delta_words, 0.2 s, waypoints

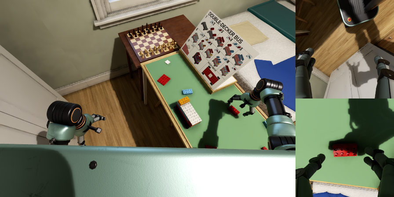R 546 750 323, 0 100 0, -61 0 79, 86, tips 0 -52 146, 12 51 146, -12 50 146. L -253 620 148, 0 100 0, -38 0 -92, 126, tips 0 75 145, 12 -74 147, -12 -74 147. Base. Camera 817, 0 89 46, 100 0 0

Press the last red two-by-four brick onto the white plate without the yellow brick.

R left 1 down 18 open 1t500500500i500500500m500500500 L right 0 B500500500
